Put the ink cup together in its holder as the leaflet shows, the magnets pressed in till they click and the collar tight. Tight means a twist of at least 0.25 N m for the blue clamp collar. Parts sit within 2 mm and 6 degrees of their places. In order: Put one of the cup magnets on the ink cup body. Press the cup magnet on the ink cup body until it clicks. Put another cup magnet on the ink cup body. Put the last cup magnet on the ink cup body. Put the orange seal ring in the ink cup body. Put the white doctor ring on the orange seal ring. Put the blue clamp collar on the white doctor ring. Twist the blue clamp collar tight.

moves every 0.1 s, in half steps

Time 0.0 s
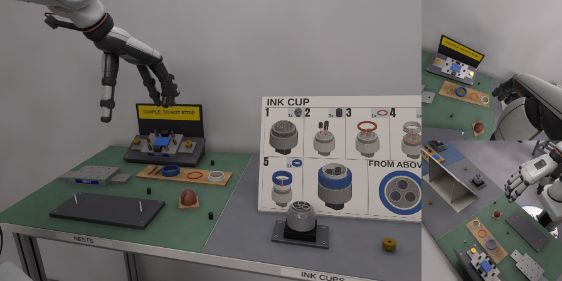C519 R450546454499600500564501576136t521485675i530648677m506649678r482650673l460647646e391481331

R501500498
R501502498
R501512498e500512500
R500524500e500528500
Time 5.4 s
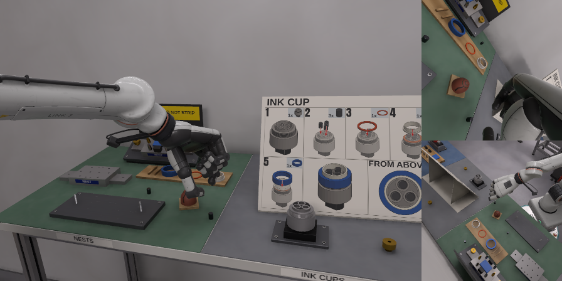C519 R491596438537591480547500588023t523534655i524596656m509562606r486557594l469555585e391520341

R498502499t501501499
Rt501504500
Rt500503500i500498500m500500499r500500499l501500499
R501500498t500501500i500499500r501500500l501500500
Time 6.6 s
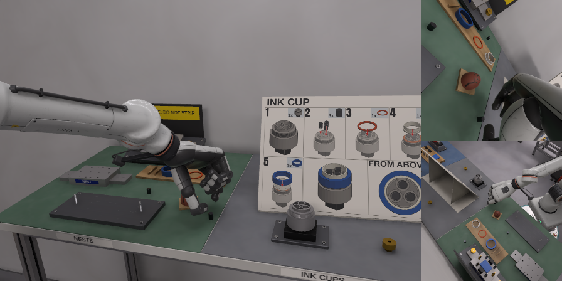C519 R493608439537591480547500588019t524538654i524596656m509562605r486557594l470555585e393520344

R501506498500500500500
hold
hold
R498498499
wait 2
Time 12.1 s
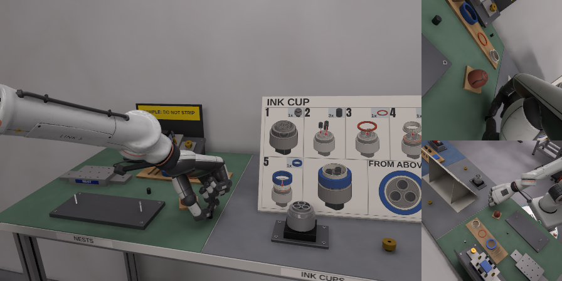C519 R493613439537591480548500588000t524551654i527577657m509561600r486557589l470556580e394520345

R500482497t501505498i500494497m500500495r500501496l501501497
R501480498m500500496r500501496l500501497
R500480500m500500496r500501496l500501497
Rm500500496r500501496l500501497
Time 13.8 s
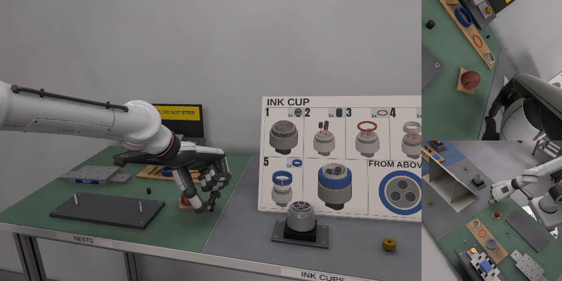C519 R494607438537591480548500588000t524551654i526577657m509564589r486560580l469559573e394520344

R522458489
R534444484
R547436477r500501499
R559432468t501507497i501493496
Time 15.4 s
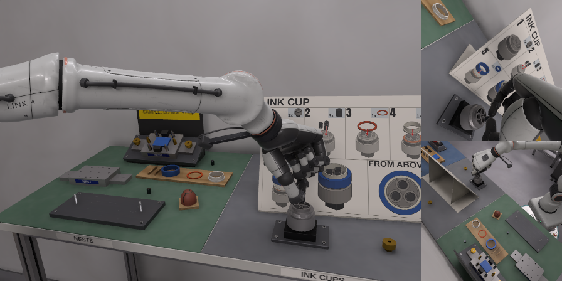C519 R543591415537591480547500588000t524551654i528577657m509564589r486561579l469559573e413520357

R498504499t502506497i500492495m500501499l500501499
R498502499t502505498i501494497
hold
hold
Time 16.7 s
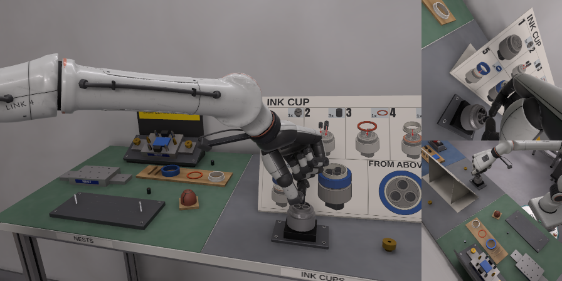C519 R542592415538590480547500588000t525551654i527577657m509564589r486561579l469560572e412520357

R504504498
R506508499
R504508498
R501506498
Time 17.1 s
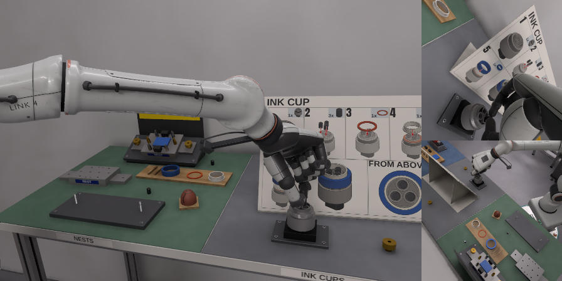C519 R543593415537591480547500588000t525551654i527577657m509564589r486561579l469560572e413520357

R501504498
R503504500
R503502500
R503502500
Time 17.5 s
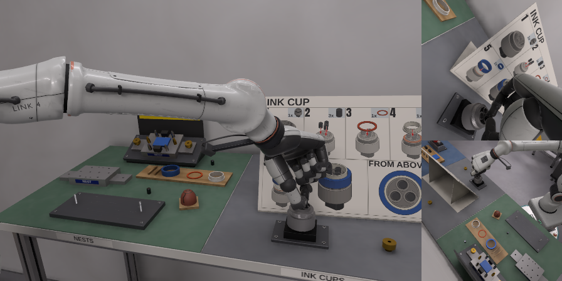C519 R544595415537591480547500588000t525551654i527577657m509564589r486561579l469560572e414520358

hold
R501502498
hold
R498504499
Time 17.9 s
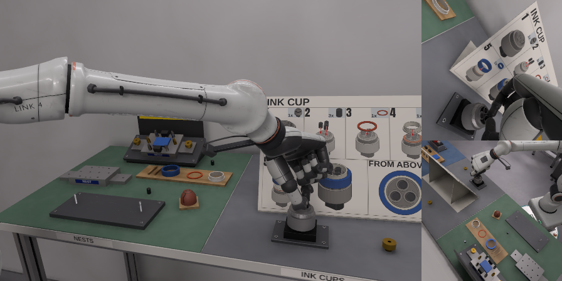C519 R545595415538591480547500588000t525551655i527577657m509564589r486561579l469560572e414521358

R497504500
R497504500
R498502499
R498504499
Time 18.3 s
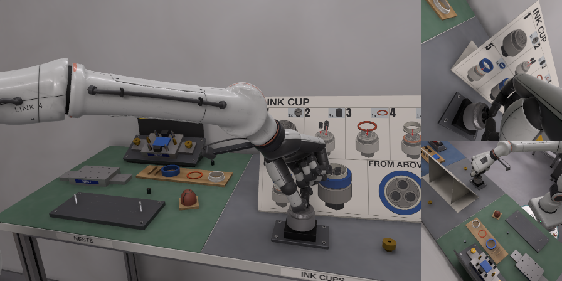C519 R544596415538591480547500588000t525551654i527577657m509564589r486561579l469560572e414521358

R498504499
R498506499i501493496
Rt501507497i501492495
R498508499t501509496i501491494
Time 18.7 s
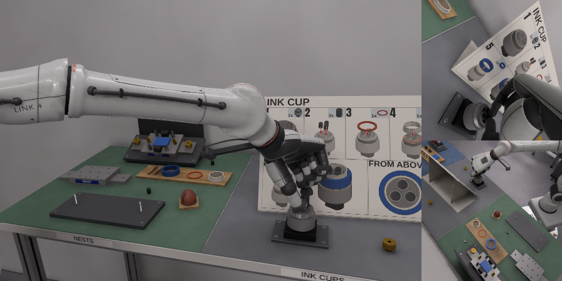C519 R544597415538590480547500588000t525551654i527577657m509564589r486561579l469560572e414520358

Rt501510496i502490494
R500498500500500500500t502512495i503489494
R498498499t502513494i503487493
R498500499
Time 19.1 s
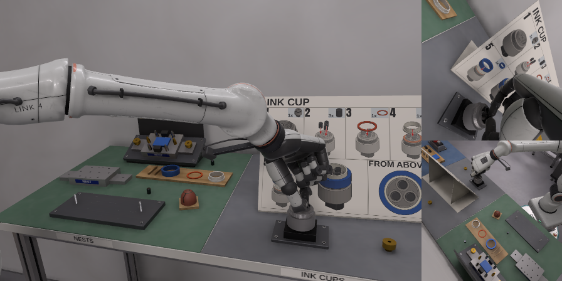C519 R545596415538590480547499588000t525551654i529577657m509564589r486561579l469560572e414521358

hold
hold
hold
R498502499499500502500
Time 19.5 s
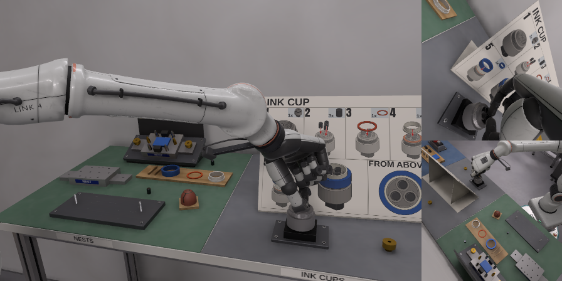C519 R544596415538590480547500588000t524551654i529577657m509564589r486561579l469560572e414520358

R498508499
R497514500499500502500
R497516500
hold
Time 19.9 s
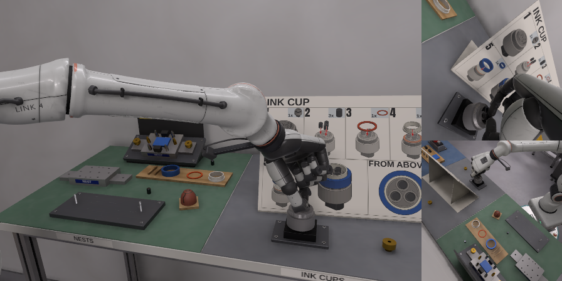C519 R545596415538591480547500588000t524551654i529577656m509564589r486561579l469560572e415521358

hold
R497508497t502507497i500493496
R497502497t500501500i500499500
Rt500499500i500501500
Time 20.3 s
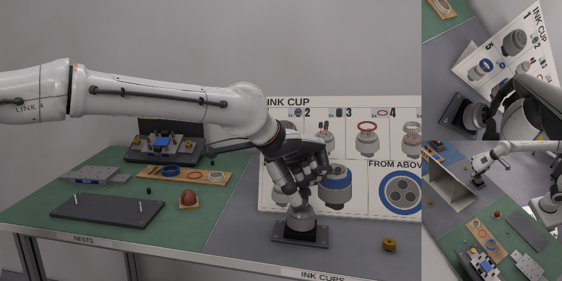C519 R544596415537591480547500588000t524551654i529577657m509564589r486561579l469560572e415521358

R498502499t500498500i500502500
Rt500497500i500503500
R498500499500500503500t500497500i500504500
R498496499503500505500t500496500i500505501
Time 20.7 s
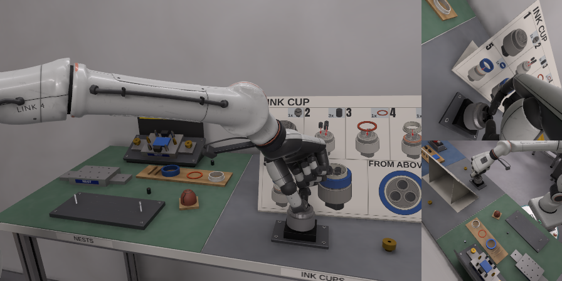C519 R544597415536591480547501588004t524547654i529580656m509564589r486561579l469560572e415521358

R501490498504500508500t500499500i500505501
R503484497507500513500t500501500i499504500m500499503r500499502l500499502
R501480498509500518500i498503500m500498509r500498506l500499504
R501482498510500516500i497501500m500497511r500498505l501497508
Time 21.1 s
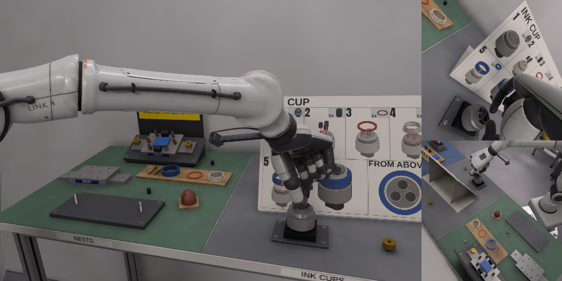C519 R544593415526595485547501588005t524547654i527585656m509562596r486559583l468559575e419521359

R501488498508500512500m499499510r500498509l501498504
Rt501500500m499500506r500500506l502497505
Rr500501505l501498504
R498498499m500500502r500500503
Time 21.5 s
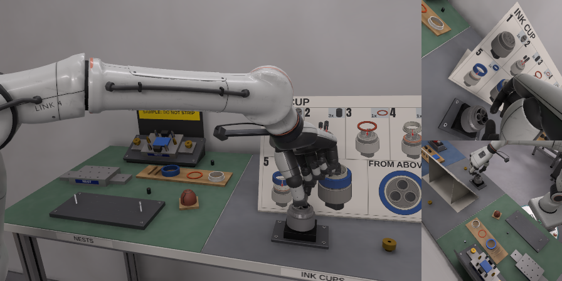C519 R544593415522597488547500588005t525547654i526585657m509562604r486559591l470555582e421522359

Rm500500502l500500503
Rt500503500i500497500r500499502
Rt500505500i500495500r500499502
Ri500495500
Rt500503501i501495500
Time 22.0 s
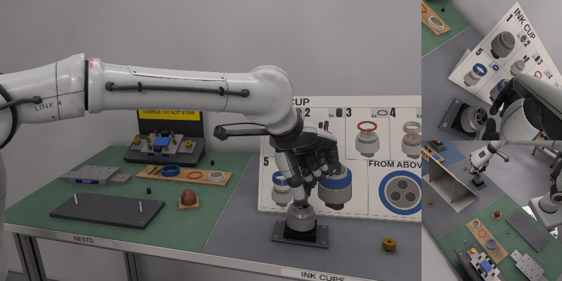C519 R544593415522597488547500588000t525552654i526581657m509561605r486557594l469555584e421522359

Rt500503501i501495500
Rt500503500i501495500
Rt500504500i500495500
Rt500504500
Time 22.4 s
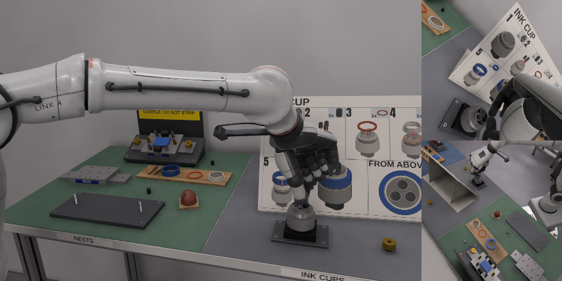C519 R544593415522597488547500588000t525555655i527576657m509561605r486557594l469555584e421522359

Rt500504500
Rt500502498i500497498r500500499
Rt500502498i501496498m500500497r500501496l501501497
Rm500500496r500500496l501501496
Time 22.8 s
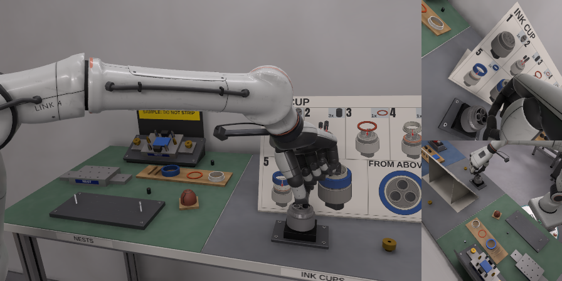C519 R544593415522597488547500588000t525557654i527574657m509562603r486558591l470556582e421522359

Rm500500495r500500496
Rm500500496r500501496l500501497
R498504499m500501496
R498508499
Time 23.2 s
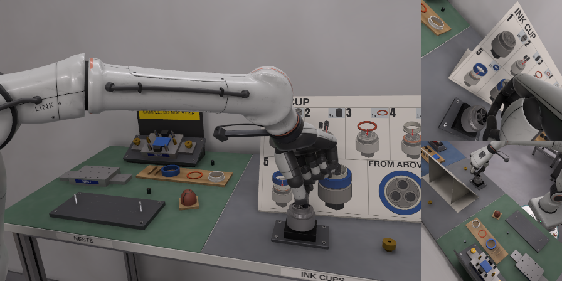C519 R544593415522597488547500588000t525557655i527574657m509562598r486558587l470557579e421522359

R498508499t500502499i500498499r499500499
R498504499
R498504499
Rr500501499
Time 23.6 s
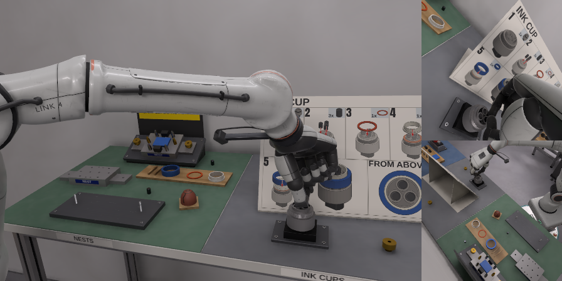C519 R544595415523597488547500588000t524556655i527574657m509563597r486558586l469557578e421522359

R498504499t500501499i500499499l501500499
R498506499
R498506499
R498506499499500502500
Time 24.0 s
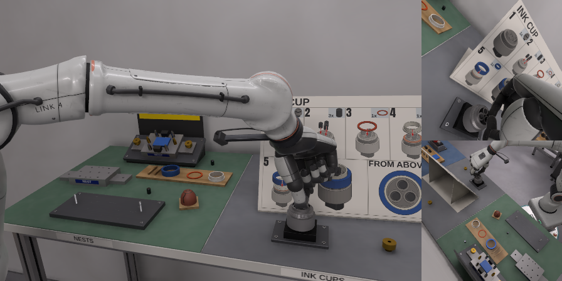C519 R544595415523597488547500588000t524556654i527574656m509563597r486559586l470557578e421522359

R498508499
hold
R498498499500500500500t500504498i500497499r500500501l500500501
Rt501509496i501492496m500500499r500500499l501500500
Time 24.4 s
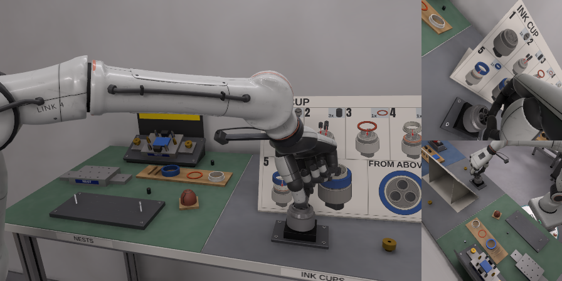C519 R544595415522597488547501588000t524557654i527574656m509563597r486559586l469557578e421522359

Rt502513494i503488494m500500497r500501497l500501498
Rm500500496r500501496l501501497
Rt502512494i500488493m500500496r500501496l500501497
Ri495491495m500501496r499501497l500501497
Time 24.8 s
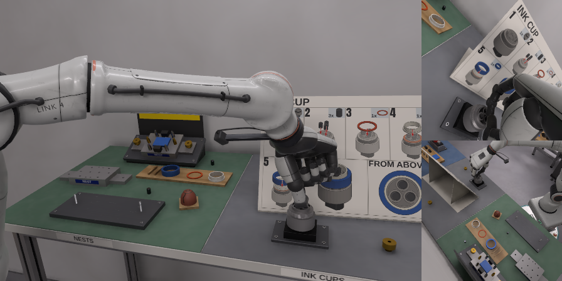C519 R544595415522597487547501588000t525558653i531572656m509563592r486560582l469559574e421522359

Ri496491495
R498494499t501504497i499496497m500500502r500500502l501499501
R498490499t500492499i497509499m500498510r500499505l501498505
R496484502t500484502i497518501m500499512r501496508l501497509
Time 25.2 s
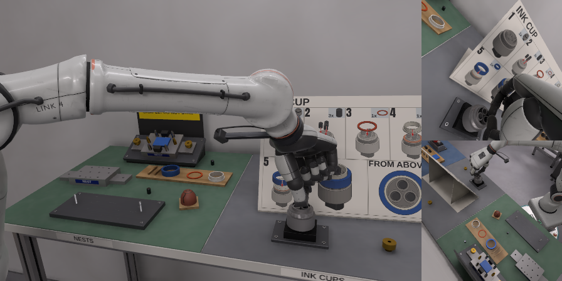C519 R544594415522597487547501588000t525554652i528578655m509562598r486559585l469557577e421522359

R489482504t499484504i497518502m500499510r500498509
R474480513t500491501i498510501m500500506l500499506
R457480524r500500503
R436482538502500501500t500500499r500500502l501500501
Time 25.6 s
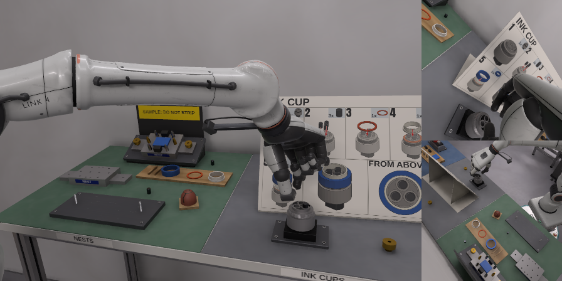C519 R537590419522597488547501588014t524541654i525592657m509562606r486557593l469555585e417521358

R422488545l501500500
R413492550t500501500i499499500
R409496555500500503500t500501500
R409500555t500501500
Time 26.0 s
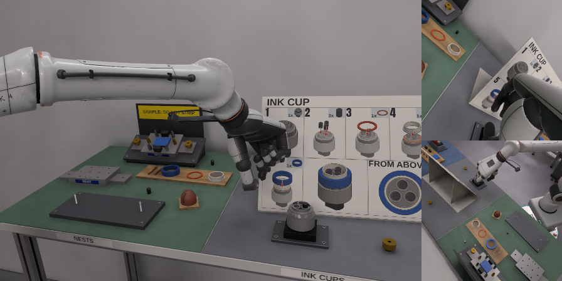C519 R518589431521597488547501588013t524542654i524591657m509562606r486557594l470555585e406519355

R409500558
R413498563503498503500
R420498567
R425500573502500504500
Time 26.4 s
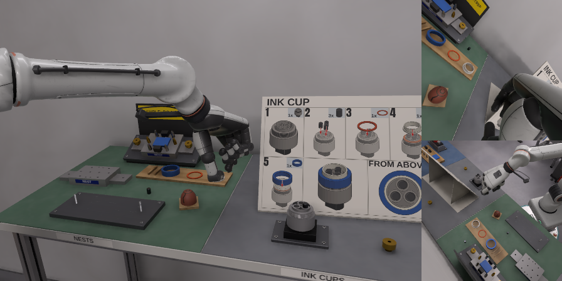C519 R500589444521597489547500588012t524542654i524591657m509562606r486557594l470555585e399519351

R433500582502500504500
R445500590502500504500
R457500594
R472500598503498503500
